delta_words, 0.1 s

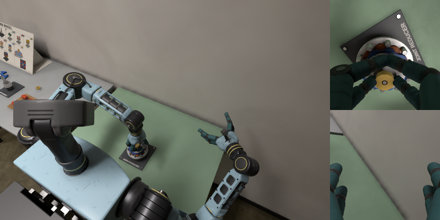R 236 683 524, -30 20 93, 83 -42 35, 112, tips 19 -66 131, 19 66 131, -19 66 131, -19 -66 131. L -113 901 544, 0 100 0, -85 0 -53, 0, tips 18 7 126, 19 -3 124, -19 -19 130, -19 18 131. Base. Camera 997, 2 75 67, 100 -3 0

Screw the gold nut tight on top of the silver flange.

R right 0 tipaway 0t500500500i500500500m500500500r500500500 L left 10 up 1 near 2 cw 34t500484490i500523483m500542471r500458472 B500500500
